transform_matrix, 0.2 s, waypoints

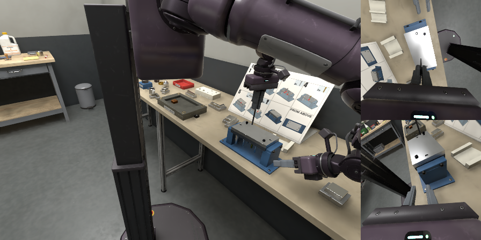R 407 -165 68, -40 72 -57, 92 28 -28, 26. L 382 13 203, 0 -1 -100, -99 -10 0, 5. Base. Camera -7 -592 510, 13 86 -49, 99 -15 1
right matrix: 0.043 0.917 -0.396 0.407 0.633 0.281 0.721 -0.165 0.773 -0.282 -0.569 0.068; gripper: 0.026
left matrix: 0.100 -0.995 0.000 0.382 -0.995 -0.100 -0.007 0.013 0.007 0.001 -1.000 0.203; gripper: 0.005
base: 0.000 0.000 0.000

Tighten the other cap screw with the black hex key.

right matrix: 0.043 0.917 -0.395 0.407 0.633 0.281 0.721 -0.166 0.773 -0.281 -0.569 0.068
left matrix: 0.263 -0.965 0.000 0.381 -0.965 -0.263 -0.006 0.031 0.005 0.002 -1.000 0.203; gripper: 0.004
